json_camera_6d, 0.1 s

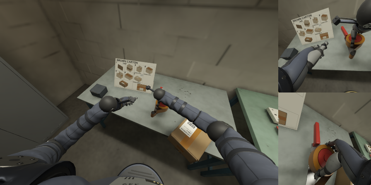R 179 81 748, 0 68 73, 69 -53 49, 96, tips 16 -15 122, 22 107 124, 4 102 125, -13 100 122, -28 97 106. L -53 108 610, 34 68 65, -1 69 -72, 0, tips 65 -96 80, 23 -81 105, 4 -84 112, -13 -79 106, -32 -69 91. Base. Head 9 47. Camera 1512, 0 -68 -73
{"right": {"position": [0.179, 0.081, 0.748], "rotation": [-0.723, -0.507, 0.470, 0.691, -0.528, 0.494], "gripper": 0.096, "thumb": [0.016, -0.015, 0.122], "index": [0.022, 0.107, 0.124], "middle": [0.004, 0.102, 0.125], "ring": [-0.013, 0.100, 0.122], "little": [-0.028, 0.097, 0.106]}, "left": {"position": [-0.053, 0.108, 0.610], "rotation": [0.941, -0.238, -0.242, -0.011, 0.690, -0.724], "gripper": 0.000, "thumb": [0.065, -0.096, 0.080], "index": [0.023, -0.081, 0.105], "middle": [0.004, -0.084, 0.112], "ring": [-0.013, -0.079, 0.106], "little": [-0.032, -0.069, 0.091]}, "base": [0.000, 0.000, 0.000], "head": [0.158, 0.820]}

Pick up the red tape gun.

{"right": {"position": [0.179, 0.046, 0.713], "rotation": [-0.723, -0.506, 0.470, 0.691, -0.527, 0.495], "gripper": 0.089, "thumb": [0.013, 0.024, 0.124], "index": [0.021, 0.080, 0.129], "middle": [0.005, 0.086, 0.125], "ring": [-0.012, 0.093, 0.123], "little": [-0.028, 0.097, 0.106]}, "left": {"position": [-0.053, 0.108, 0.610], "rotation": [0.941, -0.238, -0.242, -0.011, 0.690, -0.724], "gripper": 0.000, "thumb": [0.065, -0.096, 0.079], "index": [0.023, -0.081, 0.105], "middle": [0.004, -0.085, 0.112], "ring": [-0.014, -0.079, 0.106], "little": [-0.032, -0.069, 0.091]}, "base": [0.000, 0.000, 0.000], "head": [0.158, 0.820]}
